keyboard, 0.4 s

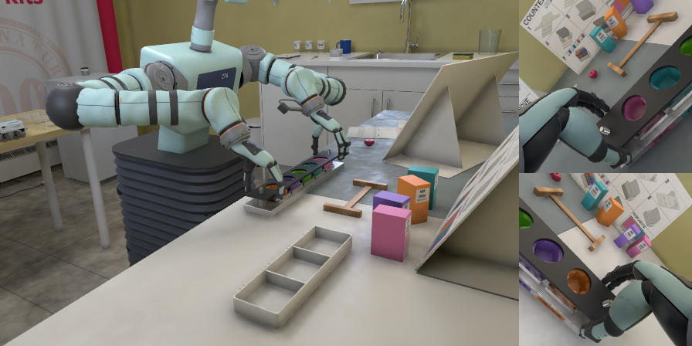R -8 343 846, 0 100 0, 82 0 -58, 63, tips 12 2 104, 20 76 106, 5 77 105. L 165 341 1090, 0 100 0, -81 0 58, 62, tips 13 -2 105, 20 -76 105, 6 -77 105. Base. Camera 384, -2 33 94, 100 5 0

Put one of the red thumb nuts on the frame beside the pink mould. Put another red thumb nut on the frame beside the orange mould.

R> d26 r46 w7 q1 x1 thumb 0 2 0 L> d8 r38 w9 e2
